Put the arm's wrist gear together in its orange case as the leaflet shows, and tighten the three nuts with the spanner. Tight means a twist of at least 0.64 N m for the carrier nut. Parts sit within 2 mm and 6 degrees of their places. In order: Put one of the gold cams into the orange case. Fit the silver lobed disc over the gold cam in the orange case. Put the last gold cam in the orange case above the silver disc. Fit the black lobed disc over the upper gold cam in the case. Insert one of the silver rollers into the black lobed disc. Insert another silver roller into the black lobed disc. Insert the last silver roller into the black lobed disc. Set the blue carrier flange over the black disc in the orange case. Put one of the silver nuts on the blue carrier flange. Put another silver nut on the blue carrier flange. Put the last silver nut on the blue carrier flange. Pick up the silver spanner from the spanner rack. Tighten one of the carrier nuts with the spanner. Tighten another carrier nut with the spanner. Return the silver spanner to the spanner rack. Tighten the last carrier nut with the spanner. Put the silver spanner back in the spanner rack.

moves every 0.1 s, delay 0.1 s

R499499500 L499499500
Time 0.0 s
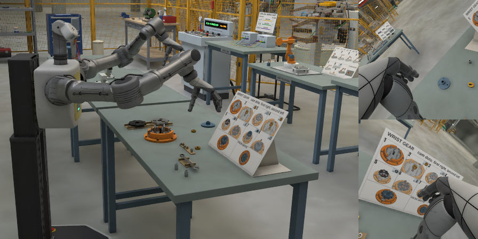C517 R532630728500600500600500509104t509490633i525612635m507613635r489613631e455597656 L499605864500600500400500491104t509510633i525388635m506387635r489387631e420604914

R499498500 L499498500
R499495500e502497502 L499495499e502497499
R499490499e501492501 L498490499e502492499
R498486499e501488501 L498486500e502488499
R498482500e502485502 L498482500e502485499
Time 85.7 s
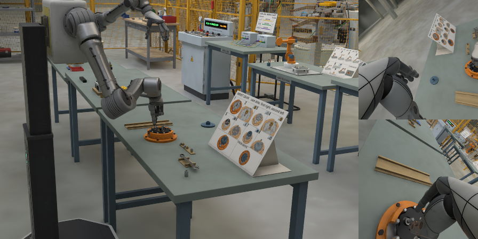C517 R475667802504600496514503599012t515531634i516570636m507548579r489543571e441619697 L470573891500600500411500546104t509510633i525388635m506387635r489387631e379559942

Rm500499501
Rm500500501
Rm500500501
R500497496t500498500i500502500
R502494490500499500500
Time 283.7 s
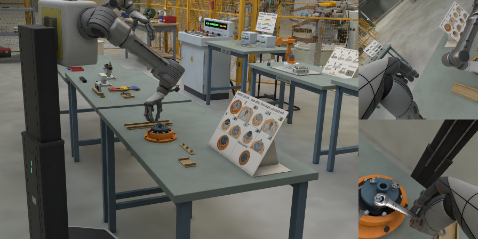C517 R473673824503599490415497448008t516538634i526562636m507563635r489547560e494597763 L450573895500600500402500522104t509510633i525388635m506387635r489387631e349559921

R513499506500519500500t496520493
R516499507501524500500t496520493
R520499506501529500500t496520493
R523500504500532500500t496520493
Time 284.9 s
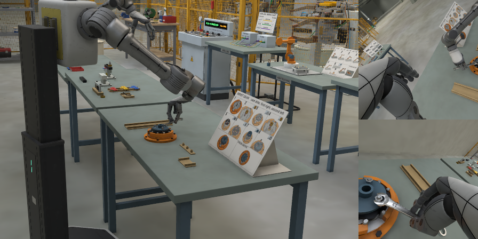C517 R500673823490599494430498571008t516538634i526562636m507563635r489547560e498601730 L450573895500600500402500522104t509510633i525388635m506387635r489387631e348559921

R516499478501534499500t495520493
R513500477500534499500t495520493
R510500476500533500500t495520493
R507500475501533500500t495520493
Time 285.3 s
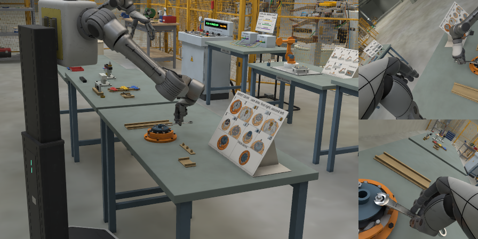C517 R507673814489599499473498596008t516538634i526562636m507563635r489547560e493604711 L450573895500600500402500522104t509510633i525388635m506387635r489387631e349559921

R504500474501533499500t495520493
R500500474501533499500t495520493
R497500474500533499500t495520493e451529473
R494500474500533499500t495520493e443533481
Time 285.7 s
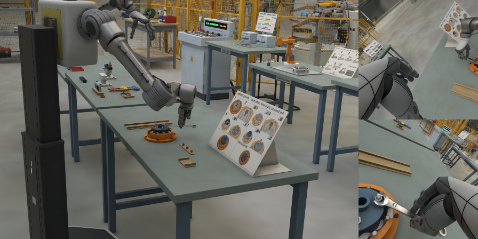C517 R508673803490599505522498597008t516538634i526562636m507563635r489547560e476613695 L451573895500600500402500522104t509510633i525388635m506387635r489387631e349559921

R491500475500533499500t495520493
R488501477500533499500t495520493
R486501479500532499500t495520493
R485500481499530500500t495520493
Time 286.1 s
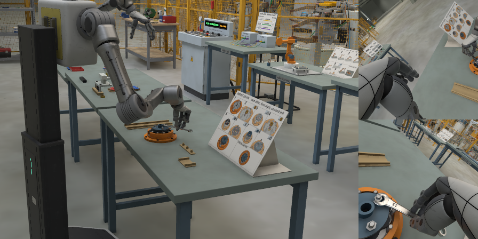C517 R504673793493599510565497576008t516538634i526562636m507563635r489547560e449626692 L450573895500600500402500522104t509510633i525388635m506387635r489387631e349559921

R485500484499526500500t495520493
R487500488499521499500t495520493
R494500492499512499500t495520493
R502499495499502499500t495520493
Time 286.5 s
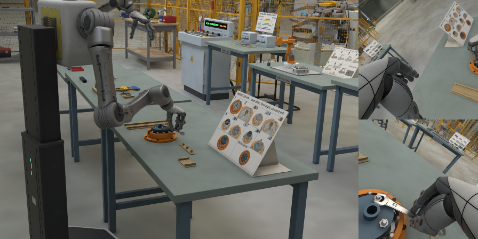C517 R500673788496599511585497553008t516538634i526562636m507563635r489547560e431632696 L450573895500600500402500522104t509510633i525388635m506387635r489387631e349559921

R508499494t495520493
R511499492500498500500t495520493
R513495498500492500500t495520493
R516491507500482500500t495520493
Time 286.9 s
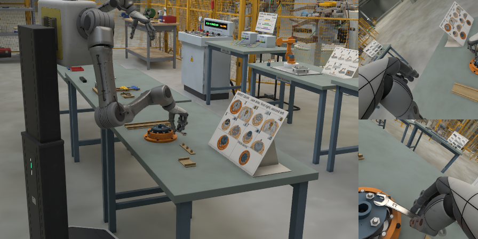C517 R504673787496599510582497558008t516538634i526562636m507563635r489547560e437630693 L451573895500600500402500522104t509510633i525388635m506387635r489387631e349559921

R519493519500471500500t495520493
R520497530500462501500t495520493
R517498535501459501500t495520493
R512498537501458501500t495520493
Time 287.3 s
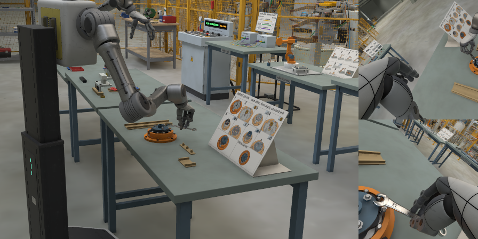C517 R512672798492599506543498590008t516538634i526562636m507563635r489547560e469617693 L451573895500600501402500522104t509510633i525388635m506387635r489387631e349559921

R505496538501458500500t495520493
R499495539501458500500t495520493e557467546
R491497539501458501500t495520493e543476556
R484497539501457501500t495520493e532483563
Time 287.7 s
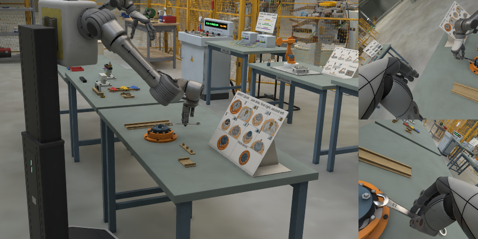C517 R512672815490599500481498598008t516538634i526562636m507563635r489547560e493603711 L451573895500600501402500522104t509510633i525388635m506387635r489387631e349559921

R478497536500457501500t495520493
R473497532500457501500t495520493
R468497528500457501500t495520493
R464497522500457500500t495520493
